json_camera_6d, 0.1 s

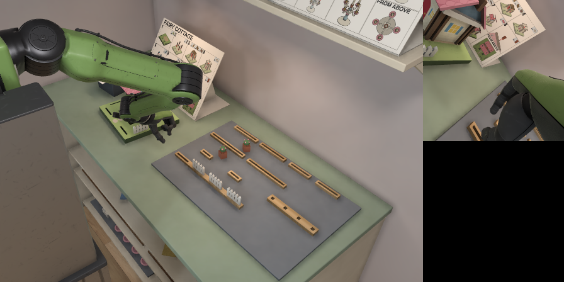R -160 -18 1462, 26 77 58, 47 -63 62, 14, tips 15 26 124, 16 67 125, 7 44 74, -10 40 66. Base. Camera 1859, 1 -77 -64
{"arm": {"position": [-0.160, -0.018, 1.462], "rotation": [-0.845, -0.112, 0.524, 0.468, -0.630, 0.620], "gripper": 0.014, "thumb": [0.015, 0.026, 0.124], "index": [0.016, 0.067, 0.125], "middle": [0.007, 0.044, 0.074], "ring": [-0.010, 0.040, 0.066]}, "base": [0.000, 0.000, 0.000]}

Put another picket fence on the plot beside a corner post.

{"arm": {"position": [-0.160, -0.018, 1.462], "rotation": [-0.845, -0.111, 0.523, 0.467, -0.631, 0.619], "gripper": 0.014, "thumb": [0.015, 0.026, 0.124], "index": [0.015, 0.067, 0.125], "middle": [0.007, 0.044, 0.074], "ring": [-0.010, 0.040, 0.066]}, "base": [0.008, 0.000, -0.042]}
